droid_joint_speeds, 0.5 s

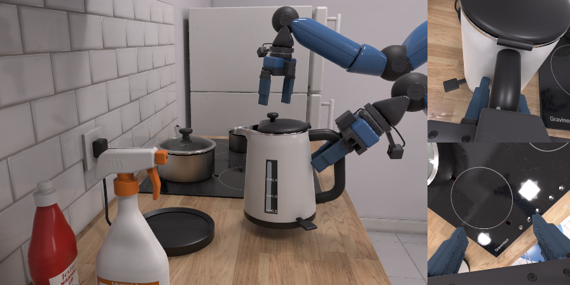R joints 0 45 73 1 -113 -140, 682 -216 227, 9 1 -100, -63 -77 -6, 94. L joints -14 2 112 -11 -67 13, 591 124 151, 75 -2 -66, -2 -100 0, 28. Torso joints 819. Camera 692 904 401, 15 -95 -26, -99 -15 -1

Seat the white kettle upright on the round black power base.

[0.00, 0.00, -0.01, 0.00, 0.00, 0.00, 0.00, 0.00, 0.00, 0.01, 0.00, -0.01, 0.00, 1.00, 0.000]
